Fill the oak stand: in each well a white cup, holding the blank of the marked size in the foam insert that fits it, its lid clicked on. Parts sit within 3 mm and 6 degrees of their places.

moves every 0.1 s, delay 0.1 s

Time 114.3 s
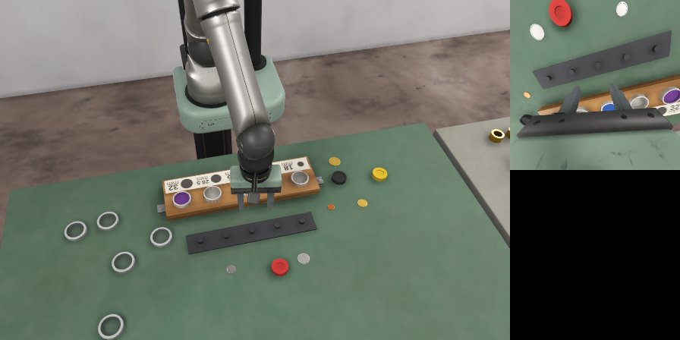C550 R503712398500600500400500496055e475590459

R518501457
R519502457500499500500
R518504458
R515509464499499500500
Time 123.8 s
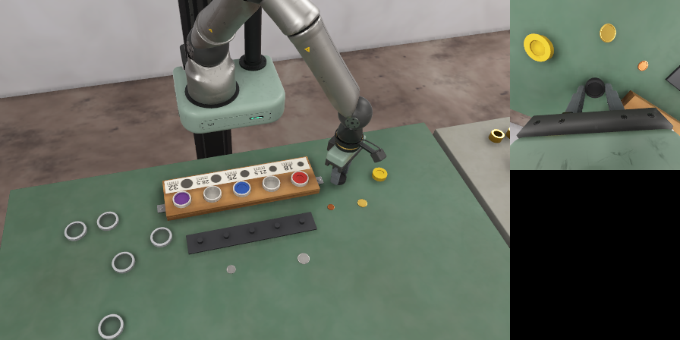C550 R559725434500600500436500423038e504598457

R500485500
R495475499500502500500
R486468497500505500500
R473470494500508500500
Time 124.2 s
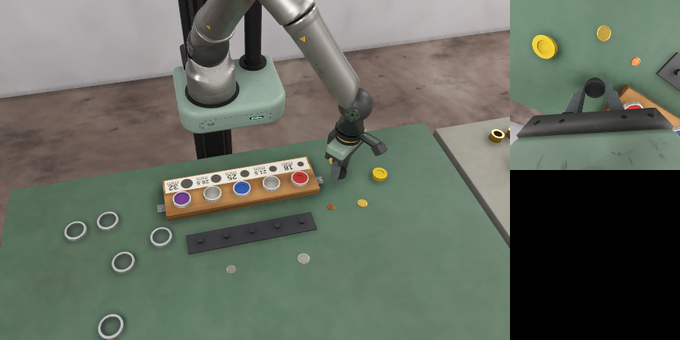C550 R557717434500600500435500424038e500595460

R460479492500510500500
R452488490501511500500
R448495489501511500500e472489511
R447499489500511500500e474491510
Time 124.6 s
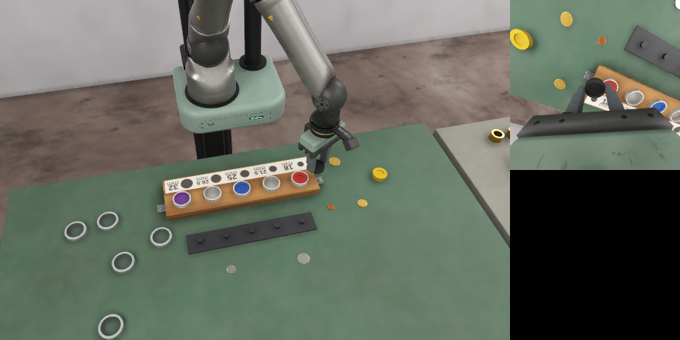C550 R539709430500600500424500435038e488587468

R447500489500511500500
R447500489500511501500
R447500489500511501500
R448500489500512500500
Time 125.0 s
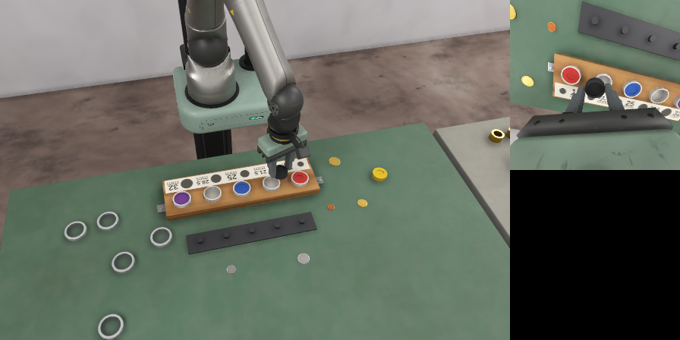C550 R515709425500600500414500449038e478583472

R447500489500512500500
R447500489500511501500
R447501489500511501500
R451503490500510500500
